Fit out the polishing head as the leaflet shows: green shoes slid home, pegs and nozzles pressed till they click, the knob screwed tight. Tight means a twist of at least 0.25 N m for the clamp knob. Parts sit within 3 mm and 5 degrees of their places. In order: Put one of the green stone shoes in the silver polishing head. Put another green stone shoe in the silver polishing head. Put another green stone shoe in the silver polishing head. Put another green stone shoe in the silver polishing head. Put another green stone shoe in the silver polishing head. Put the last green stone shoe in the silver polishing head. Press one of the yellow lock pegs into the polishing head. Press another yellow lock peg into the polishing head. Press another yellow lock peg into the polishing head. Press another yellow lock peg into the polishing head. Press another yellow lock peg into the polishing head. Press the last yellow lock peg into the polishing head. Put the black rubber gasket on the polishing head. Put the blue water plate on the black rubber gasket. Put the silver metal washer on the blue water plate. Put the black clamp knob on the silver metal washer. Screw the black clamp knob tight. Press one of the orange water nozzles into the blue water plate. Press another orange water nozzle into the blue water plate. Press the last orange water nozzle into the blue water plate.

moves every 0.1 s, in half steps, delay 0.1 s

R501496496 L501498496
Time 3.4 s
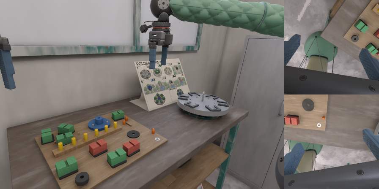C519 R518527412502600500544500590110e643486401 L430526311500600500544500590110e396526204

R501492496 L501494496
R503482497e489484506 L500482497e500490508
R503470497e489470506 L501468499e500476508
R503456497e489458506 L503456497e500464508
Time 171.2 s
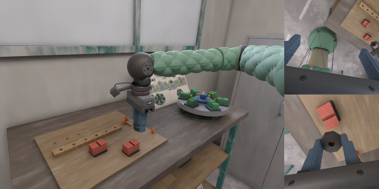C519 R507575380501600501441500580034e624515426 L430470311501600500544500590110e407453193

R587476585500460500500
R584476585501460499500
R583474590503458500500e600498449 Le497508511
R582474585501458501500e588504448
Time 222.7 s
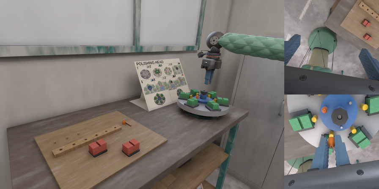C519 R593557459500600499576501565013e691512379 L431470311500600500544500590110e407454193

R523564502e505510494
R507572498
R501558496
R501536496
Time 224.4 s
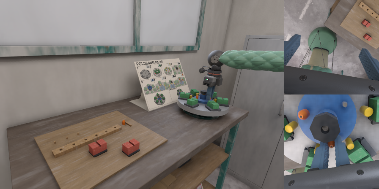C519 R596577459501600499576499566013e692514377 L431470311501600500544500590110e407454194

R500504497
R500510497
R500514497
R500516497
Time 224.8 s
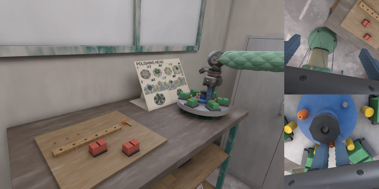C519 R596579459501600499576499566013e692514377 L431470311501600500544500590110e407454194

hold
R500510497
hold
hold
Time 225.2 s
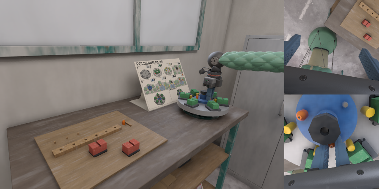C519 R596579459501600500576499565013e692514377 L431470311501600500544500590110e407454194

R500502497499500501514
R500496497499500501511
R500494497500500500500
R500492497
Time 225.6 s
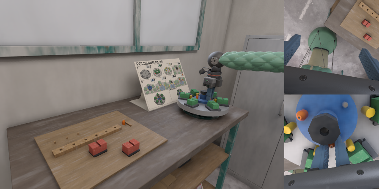C519 R596579459501600499576500565013e692514377 L431470311501600499544500590110e407455194

R500478497
R499458499
R500428497e495502509
R496412496e492502512 Le499498510
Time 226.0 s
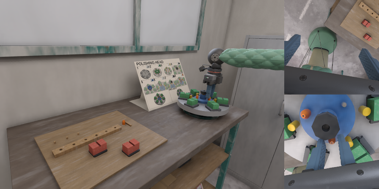C519 R596571459501600499576500566024e692514377 L430470311501600500544500590110e407454193

R479422491500496500500e482498522
R456448483500492500504
R423476471500482500500
R397502460500470500500
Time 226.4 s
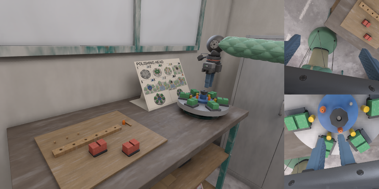C519 R586559456501600499571500571028e688513382 L431470311501600500544500590110e407454193

R384512454500458500500e442504567
R384512451500452500500e434506570
R388514449500452500500e434502567
R393518451500452500500e428502567
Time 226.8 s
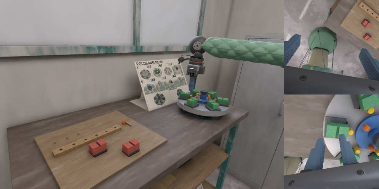C519 R561563446502600500543499590028e676513395 L430470311501600499544500590110e407454193

R390520451499452501500
R387518454499454501500
R385518452500452500500
R390516454501452501500
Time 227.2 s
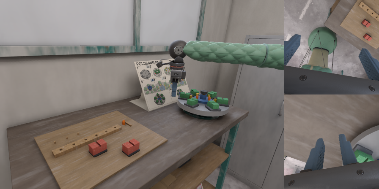C519 R536568436502600500507500600028e659513409 L431470311500600499544500590110e407454193

R393514454501452501500
R394514455500454500500
R390514454499452501500
R385514452499452501500
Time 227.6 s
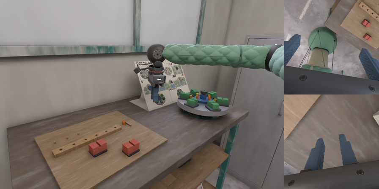C519 R512572427502600501471500596028e637515421 L431470311500600499544500590110e408454193

R385514452500454500500
R391518455501460501500e378508539
R408532463501472501500e395506530
R431544474501484501500
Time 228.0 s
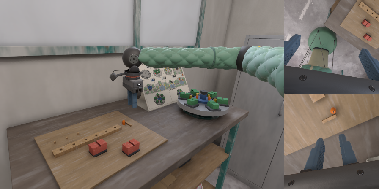C519 R488578418502600501444500583028e613516429 L430470311501600500544500590110e408454193

R463542484500492503500
R487534493
R501518499
hold
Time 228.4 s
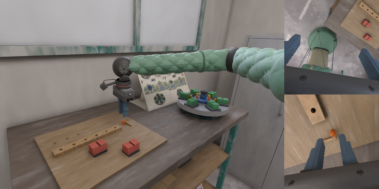C519 R483586417501600501441500581028e608518430 L431470311500600499544500590110e408454193

hold
R500498497
hold
hold
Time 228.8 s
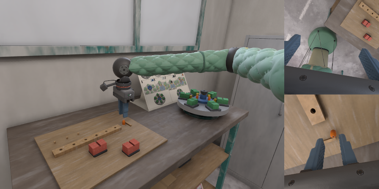C519 R483586417501600501441500581028e608518430 L430470311501600500544500590110e408454193

hold
R504496498
hold
hold
hold
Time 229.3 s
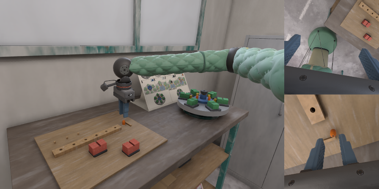C519 R483586417501600501441499581028e608518430 L431470311500600500544500590110e408454193

R497514497
R496534499
R497542500
R497542500
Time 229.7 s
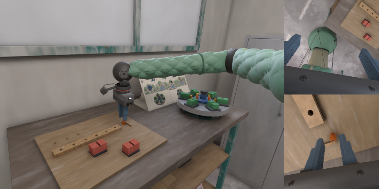C519 R482593417501600501441500581028e607520431 L430470311501600500544500590110e408454193

R499530499500500500500
R501514496500500500478
R501502496
hold
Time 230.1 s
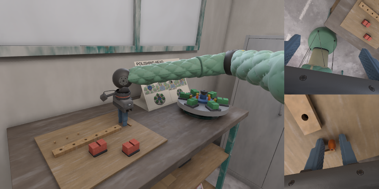C519 R482597417501600501441500581017e606521431 L431470311501600500544500590110e408454193

hold
R501494499
R501480499
R507460501
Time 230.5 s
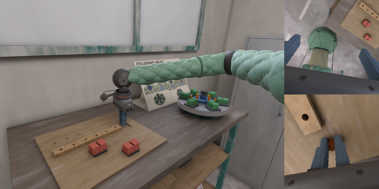C519 R482596417501600501441500581012e606521431 L431470311501600500544500590110e408454193

R529438511500498500500
R556424522500496500500
R586434537500494500500
R605454549501490499500
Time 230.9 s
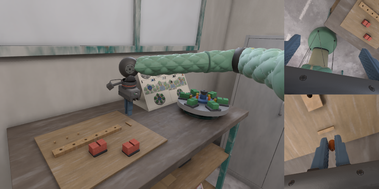C519 R493583423500600501439499579012e620517428 L431470311501600500544500590110e408454193

R613464558501486499500
R612466559499486499500
R609464556499486499500
R616460558501486499500
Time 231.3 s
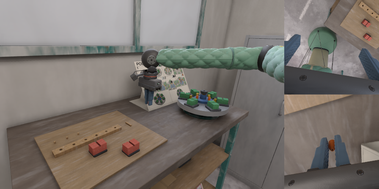C519 R518575436501600501431500572012e643514419 L431470311501600500544500590110e408454193

R616464555501486499500e582496454 Le498504514
R613466555500486500500e572502456
R610464555500486500500e567500456
R612462556501486499500e561498456
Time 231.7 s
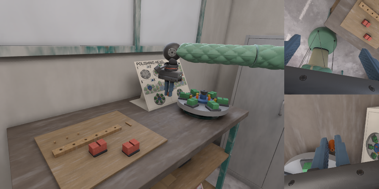C519 R543568449500600501423500564012e662513407 L431470311500600500544500590110e407454193

R610458555501486499500e553498459
R610458555500486500500e550500459
R609460554500488500500e540496464
R609464554501488499500e537498466
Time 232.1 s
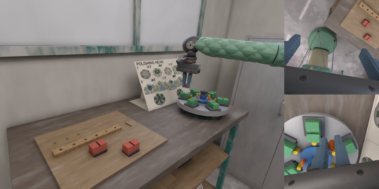C519 R568560462500600501417500556012e676513396 L431470311501600500544500590110e407454193

R610464555501488499500e532504469
R608470552501490499500
R583502540501494499500
R557534527500496500500
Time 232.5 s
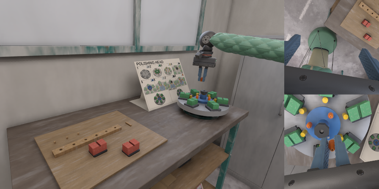C519 R590556473500600501413500549012e683513388 L431470311500600500544500590110e407454193

R526562513
R509576503e495504506
R501566499e493508507 Le500506517
R501544499e493508510
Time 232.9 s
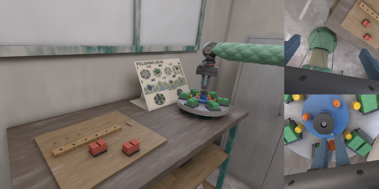C519 R593571475500600501413500548012e684514387 L430470311501600499544500590110e407455194

R503518497
hold
hold
hold
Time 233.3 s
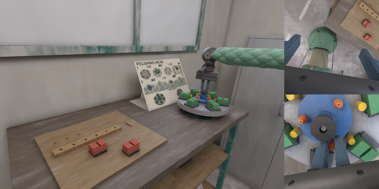C519 R594574475500600501413500549012e684514387 L431470311500600500544500590110e407454193

hold
hold
R500496497
R498494496
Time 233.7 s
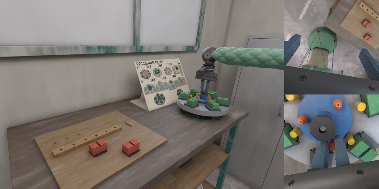C519 R594574475500600501413500549012e684514387 L431470311501600499544500590110e407454193

hold
R500496497
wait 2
R501498496
R501502496
